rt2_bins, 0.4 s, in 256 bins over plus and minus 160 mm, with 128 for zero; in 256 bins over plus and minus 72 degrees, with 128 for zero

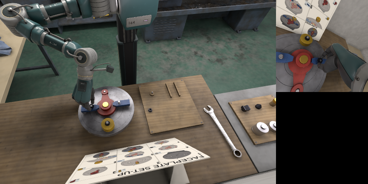R 430 -311 111, -1 0 -100, 88 -48 -1, 9, tips 15 31 124, 15 64 126, 6 45 63, -10 43 56, -22 41 51. Base. Camera 840 -230 734, -55 19 -82, 30 95 2

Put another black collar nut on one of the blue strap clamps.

0 128 129 128 128 128 194 216 128 125 128 128 132 128 128 127 133 128 127 134 129 127 133 128 128 128
